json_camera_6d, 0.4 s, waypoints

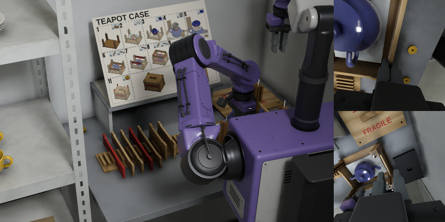R 384 -218 1878, -1 84 54, 98 -10 17, 18. L 240 59 1803, -1 85 53, 41 49 -77, 6. Base. Camera 1133, 1 -84 -54
{"right": {"position": [0.384, -0.218, 1.878], "rotation": [-0.199, -0.532, 0.823, 0.980, -0.099, 0.173], "gripper": 0.018}, "left": {"position": [0.240, 0.059, 1.803], "rotation": [0.912, -0.214, 0.351, 0.411, 0.490, -0.769], "gripper": 0.006}, "base": [0.000, 0.000, 0.000]}

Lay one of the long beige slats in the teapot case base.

{"right": {"position": [0.384, -0.218, 1.877], "rotation": [-0.199, -0.532, 0.823, 0.980, -0.099, 0.173], "gripper": 0.018}, "left": {"position": [0.241, 0.105, 1.831], "rotation": [0.915, -0.210, 0.345, 0.404, 0.492, -0.771], "gripper": 0.000}, "base": [0.000, 0.000, 0.000]}
